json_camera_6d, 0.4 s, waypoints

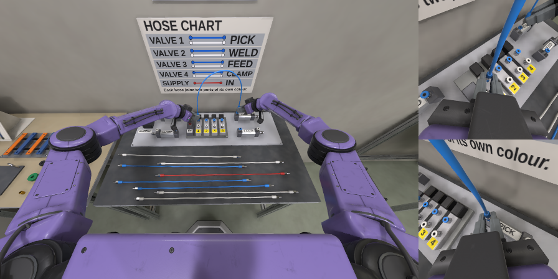R 187 -185 848, -47 -4 88, 76 -53 38, 13. L -74 -132 802, 55 2 84, 65 61 -44, 13. Base. Head 0 54. Camera 684, 0 -58 -81
{"right": {"position": [0.187, -0.185, 0.848], "rotation": [-0.454, -0.845, -0.284, 0.755, -0.534, 0.380], "gripper": 0.013}, "left": {"position": [-0.074, -0.132, 0.802], "rotation": [0.524, -0.788, -0.323, 0.653, 0.615, -0.442], "gripper": 0.013}, "base": [0.000, 0.000, 0.000], "head": [0.001, 0.949]}

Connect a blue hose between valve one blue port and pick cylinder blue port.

{"right": {"position": [0.185, -0.181, 0.857], "rotation": [-0.454, -0.844, -0.284, 0.755, -0.534, 0.381], "gripper": 0.000}, "left": {"position": [-0.074, -0.128, 0.812], "rotation": [0.524, -0.788, -0.323, 0.653, 0.615, -0.442], "gripper": 0.000}, "base": [0.000, 0.000, 0.001], "head": [-0.001, 0.948]}
